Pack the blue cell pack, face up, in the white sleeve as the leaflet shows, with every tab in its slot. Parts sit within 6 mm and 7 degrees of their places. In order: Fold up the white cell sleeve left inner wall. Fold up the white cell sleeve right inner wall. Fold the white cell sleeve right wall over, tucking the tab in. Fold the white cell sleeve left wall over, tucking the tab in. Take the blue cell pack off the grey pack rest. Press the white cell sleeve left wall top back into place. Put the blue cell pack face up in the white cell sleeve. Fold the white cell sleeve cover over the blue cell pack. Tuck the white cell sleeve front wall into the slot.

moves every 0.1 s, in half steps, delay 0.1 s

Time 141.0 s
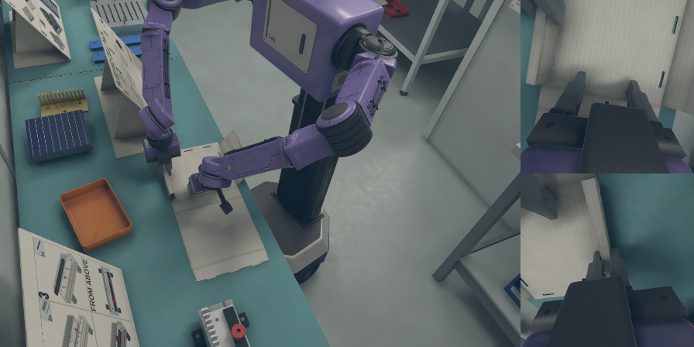C549 R451737453501600500407501464014e447642526 L479738443479586546591501541066e553638405

hold
L498516498
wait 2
R500506498500500498496
R500508498
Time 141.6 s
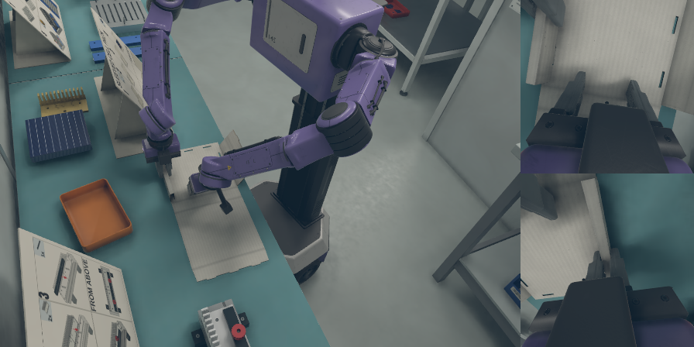C549 R451738453501600500407500464014e447642526 L479738443479586546591501541066e553638405

R500510498
R500512498
R500514498
R500516498
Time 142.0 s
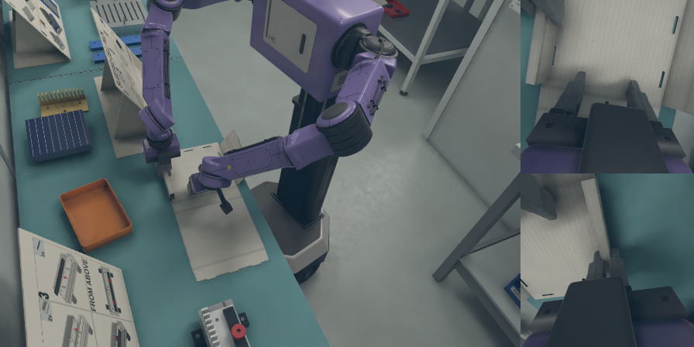C549 R451738453501600500407500464012e447643526 L479738443479586546591501541066e553638405

R500518498
R500520498
R500520498
R500522498
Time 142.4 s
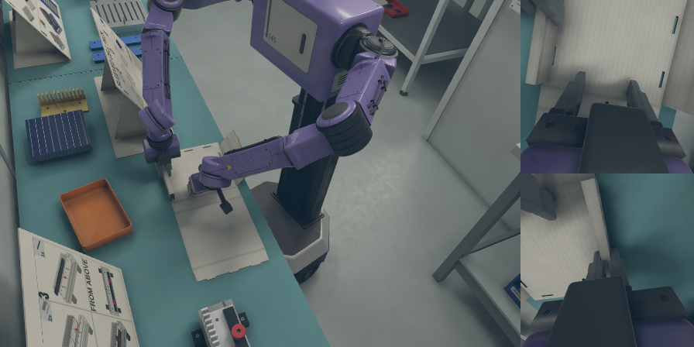C549 R451738453501600500407500464013e447643526 L479738443479586546591501541066e553638405

R500522498
R500522498
hold
hold
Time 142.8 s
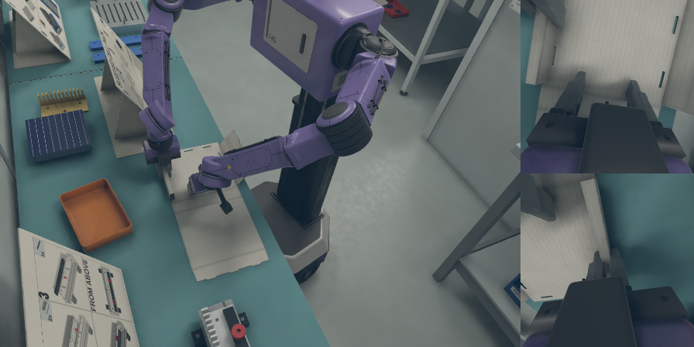C549 R451739453501600499407500464013e447643526 L479738443479586546591501541066e553638405

hold
R498518498500500502500
R498516498499500506500
R498514500498500510500
R500512500496500513500
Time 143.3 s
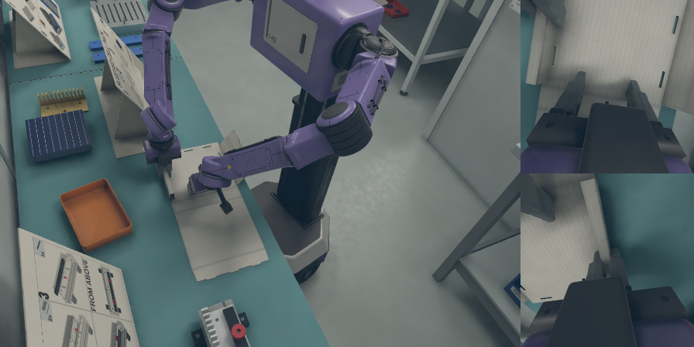C549 R451739453498600499407498464013e447643526 L479738443479586546591501541066e553638405

R502510500495500517515e500488498
R504508501494500519500e502484498
R504506501494500519500e505482495
R500498498492500521492
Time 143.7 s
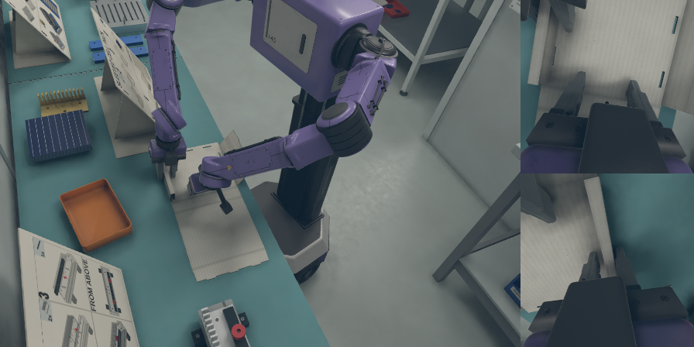C549 R452740453488599495408487464028e447640526 L479738443479586546591501541066e553638405

R500498498492500521500
R502502498492500521493
R504502501492500521500
R508502501492498521500
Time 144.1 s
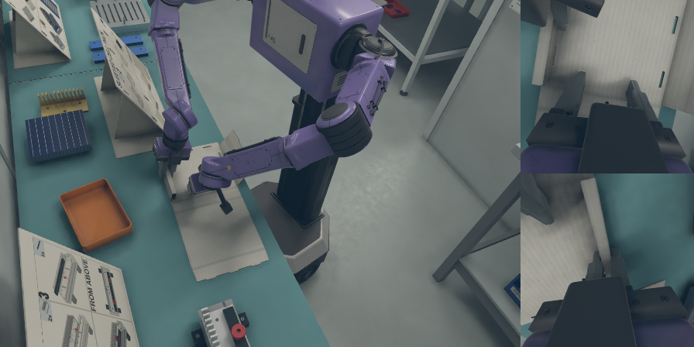C549 R451739453475596490410473465014e449636524 L479738443479586546591501540066e554638405

R508502501493498519500 L498514498
R510502502495498515500
R508502501496500509500
hold
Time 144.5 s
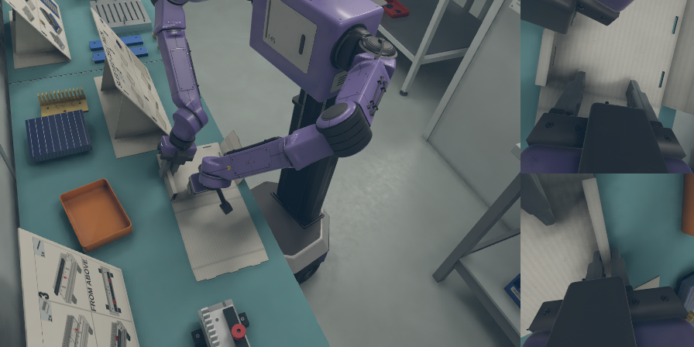C549 R451739453464592486414461466014e452633521 L479738443479586546591501540066e554638405

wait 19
R508502499
hold
hold
hold
hold
hold
hold
hold
hold
hold
hold
hold
hold
hold
hold
hold
R506502499504500491503
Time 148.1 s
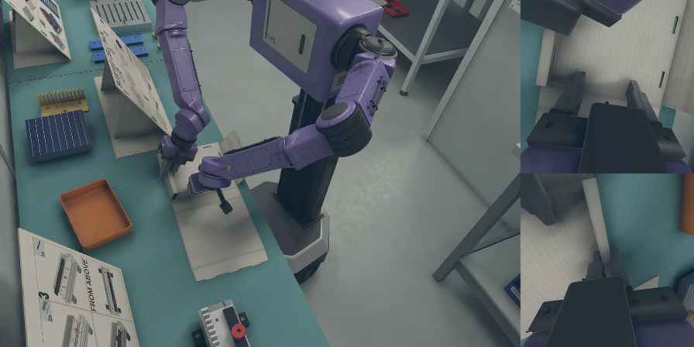C549 R451739453463592485414460467014e453632520 L479738443479586546592501540066e553638405

R506500499507500481505
R504498499512500470500
R498498498515500464504
R496496497515500462500
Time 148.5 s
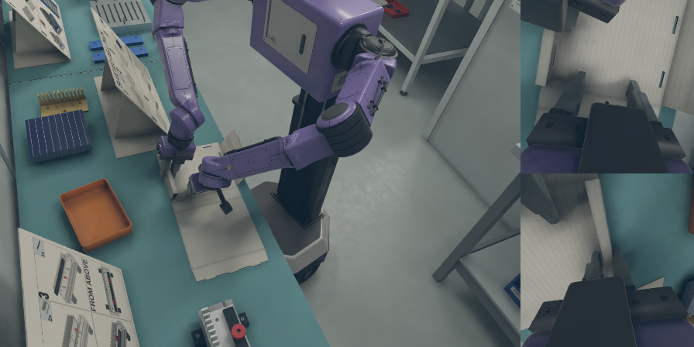C549 R453739453474596490411472465024e451633522 L479738443479586546592501540066e553638405

R496494497515500462500
R496494497512500466500
R496494497510500469500
R496498497506498479500
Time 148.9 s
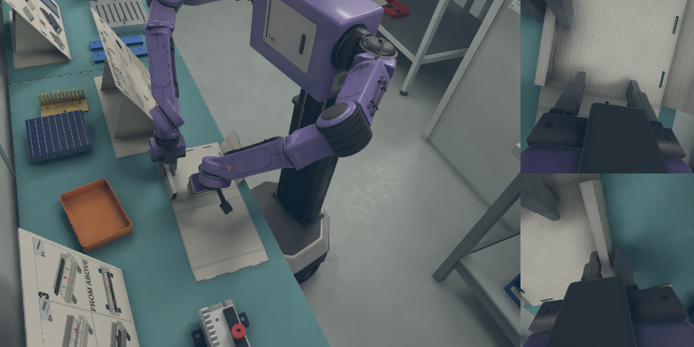C549 R452738453494600498407494464023e448638525 L479738443479586546592501540066e553638405

hold
R496502497
Re498506500
hold
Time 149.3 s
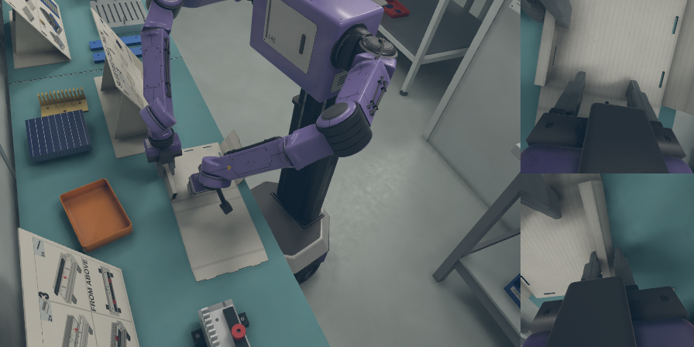C549 R452737453502600500407501463023e447641526 L479738443479586546592501540066e553638405

hold
L498516498
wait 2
R496496497500502502500
R496492497499502504500
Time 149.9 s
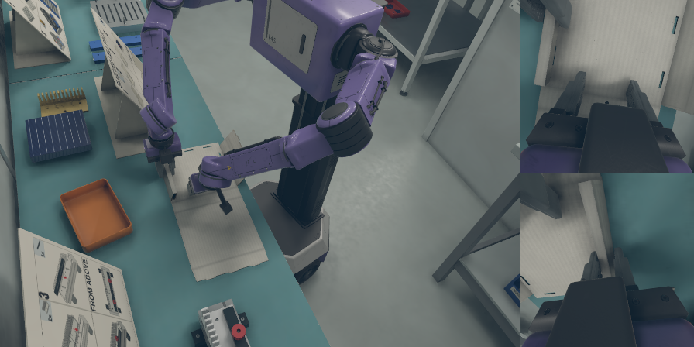C549 R452737453501600500407501463023e447641526 L479738443479586546592501540066e553638405

R496486497499500506500
R496484497499500506500
R494482497499500508500
R494484497499500508500
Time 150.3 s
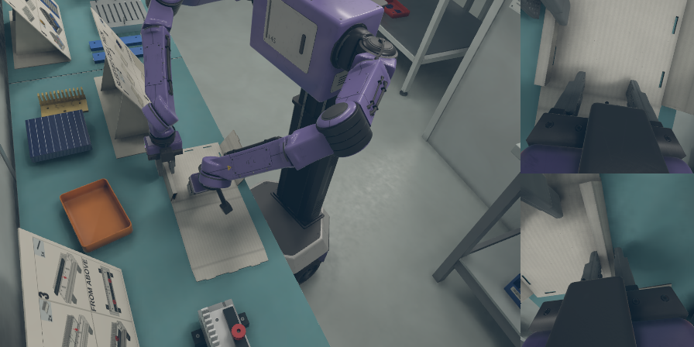C549 R452734453498600499407498464023e447638527 L479738443479586546592501540066e553638405

R494488497499500508500
R495492495499500506500
R491496494
R489498492
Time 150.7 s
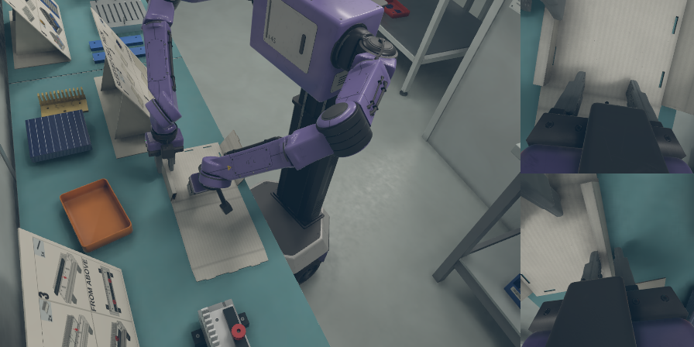C549 R452732453494600498407493464023e447636526 L479738443479586546592501540066e553638405

hold
R493500495
hold
hold
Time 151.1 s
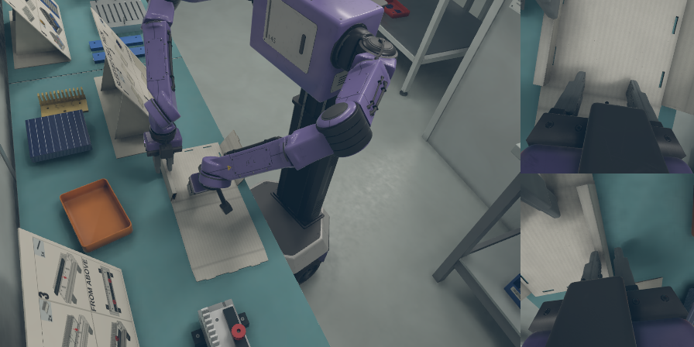C549 R450732452493600498407493464023e447635526 L479738443479586546592501540066e553638405

hold
R498508498e497508504
R498514498
R498518498
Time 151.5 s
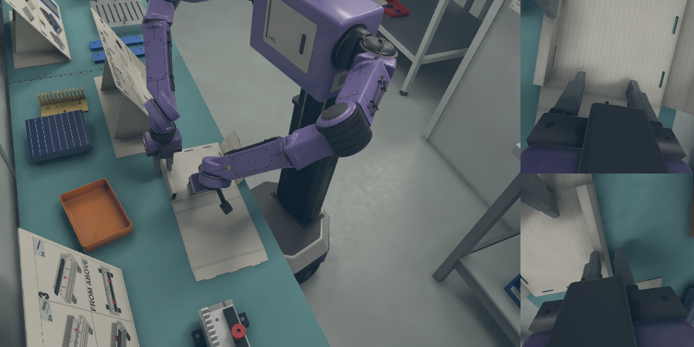C549 R450732452493600498407493464023e447636526 L479738443479586546592501540066e553638405

R496518497500500500500
R496520497
R494524497
R492526497
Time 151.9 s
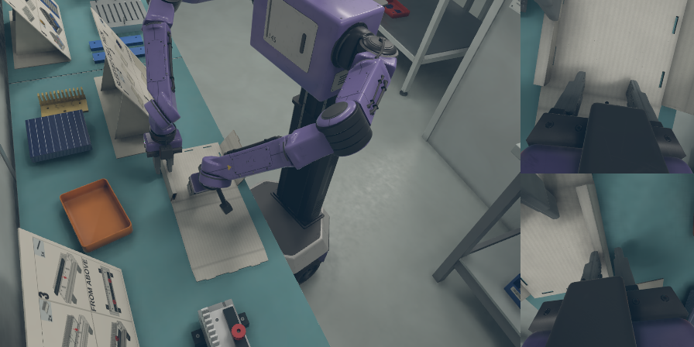C549 R451733452493600497407493464024e447637526 L479738443479586546592501540066e553638405

R491528496
L498518498
R489528496
R487530494
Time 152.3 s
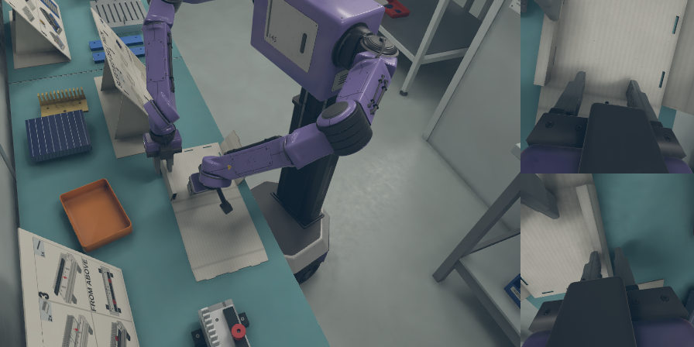C549 R450733452494600497407494464024e447638526 L479738443479586546592501540066e553638405

hold
R485528493
hold
R483528493 L498520498
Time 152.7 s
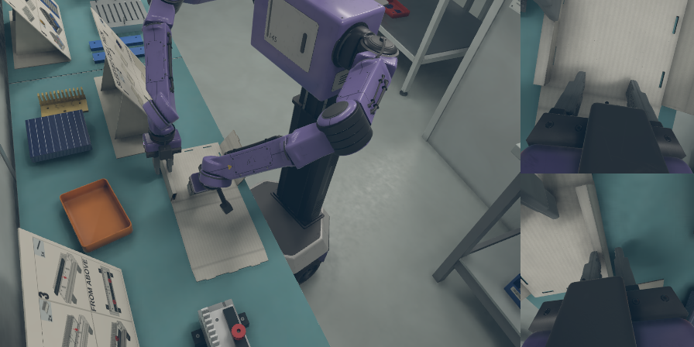C549 R450733452495600498407494464025e447638526 L479738443479586546591501540066e553638405

hold
hold
hold
hold
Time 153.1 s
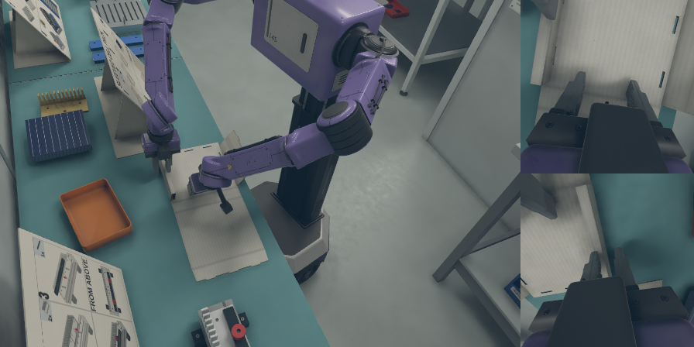C549 R450733452495600498407494464024e447638526 L479738443479586546591501540066e553638405

hold
hold
R489530494
hold
R489530494
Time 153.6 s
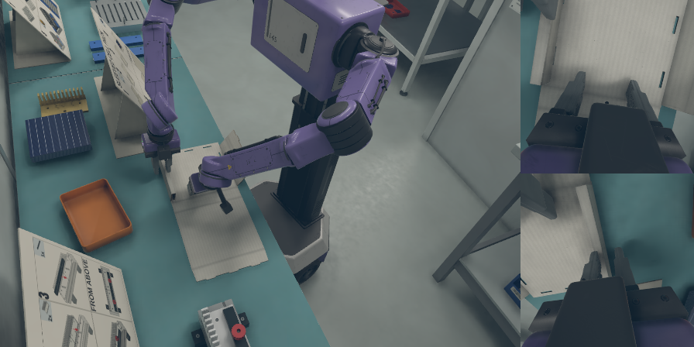C549 R450732452494600498407494464024e447638526 L479738443479586546591501540066e553638405

R489530494
R487530494
hold
hold
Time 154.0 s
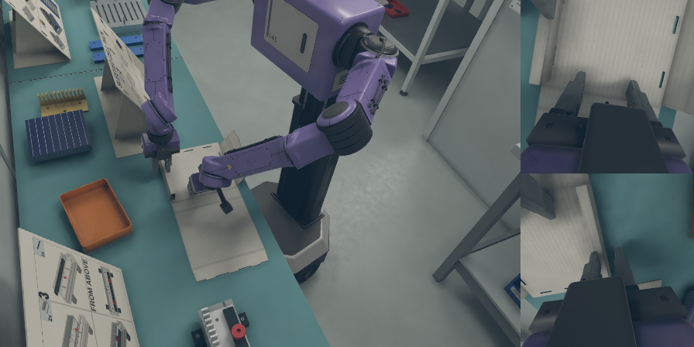C549 R449732452494600498407494464024e447638526 L479738443479586546591501540066e553638405

hold
R491530494
hold
hold
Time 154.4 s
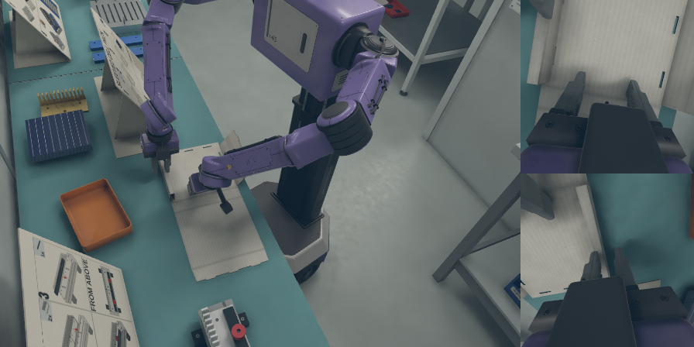C549 R449732452494600498407494464024e447638526 L479738443479586546591501540066e553638405

hold
hold
R494528497
R494524497
R494518497
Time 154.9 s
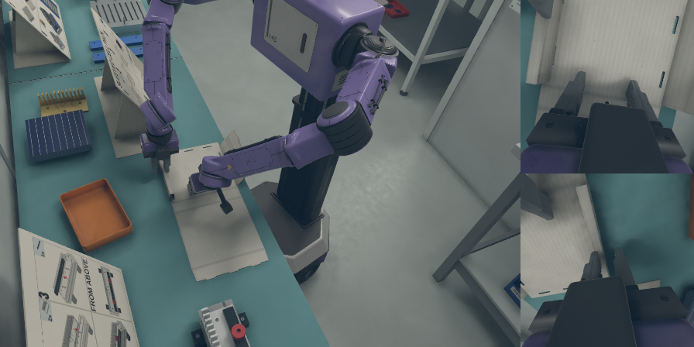C549 R449732452494600497407493464024e447638526 L479738443479586546591501540066e553638405

R496514497
R496508497
R496502497 L498518498
R498492498
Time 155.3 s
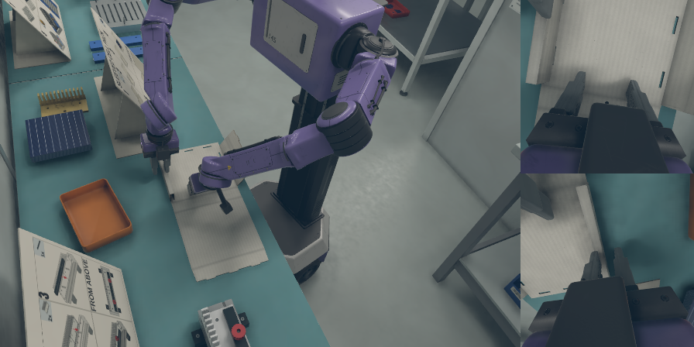C549 R449732452494600497407493464023e447637526 L479738443479586546591501540066e553638405

R498484498 L498516498
R502476498
R506476501e496482509
R504482501e497488506
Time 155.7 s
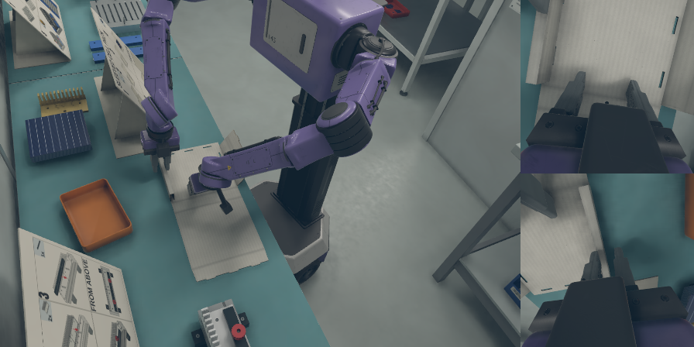C549 R449729452493600497407493464023e447635526 L479738443479586546591501540066e553638405

Re497496506
hold
hold
hold
hold
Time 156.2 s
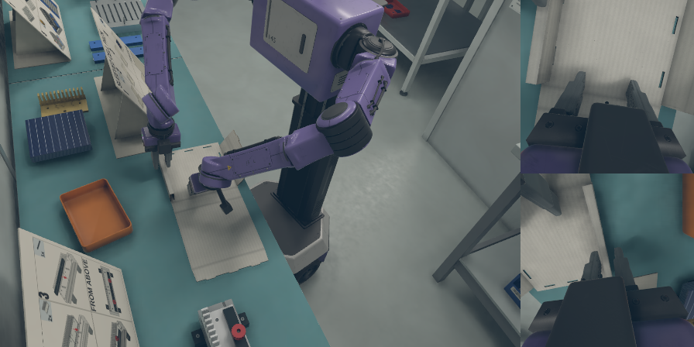C549 R450727452493600497407493464023e447634527 L479738443479586546591501540066e553638405

hold
hold
R496504497
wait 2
R506498501
R515494505
R525488511500500498500
R528486513501500496503
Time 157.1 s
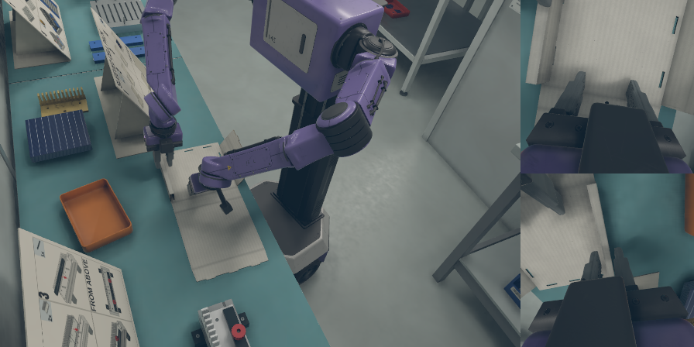C549 R452726453493600497407493464023e446633528 L479738443479586546591501540066e553638405

R534482514
R540480517503500496500e498478510
R547480519503502496500e498478510
R553480522503502494500
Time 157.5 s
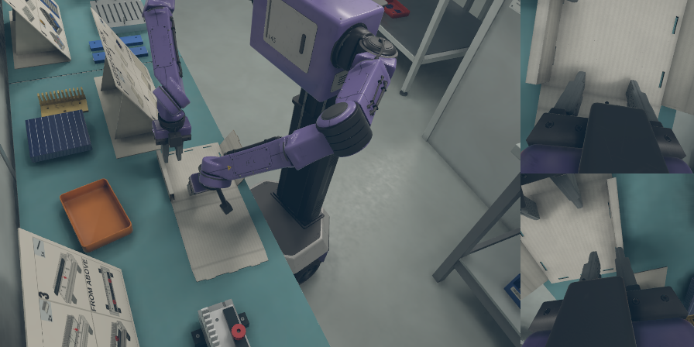C549 R458723456495600498407494464026e446629529 L479738443479586546591501540066e553638405

R557482522503500494500
R559484525503500494503
R561488525503500494500
R562492525501500494504e504484503
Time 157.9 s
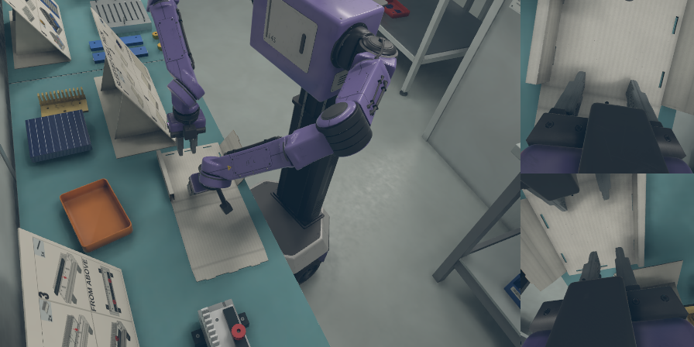C549 R468719461497600499407497464030e446624531 L479738443479586546591501540066e553638405

R567496524500500498500e509482497
R569498525500500502500e514478490
R575500526499500506500e524472480
R577502524499500506500e529472475
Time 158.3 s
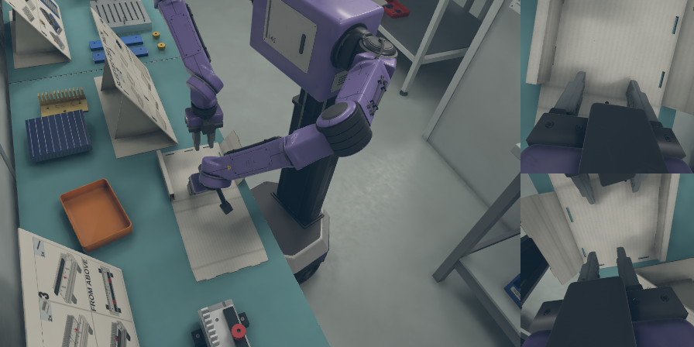C549 R480718465497600499407497465030e448620530 L479738443479586546591501540066e553638405

R577504524499500508503e534472472
R575504522497500508500
R568504518497500508500
R560506515497500508500
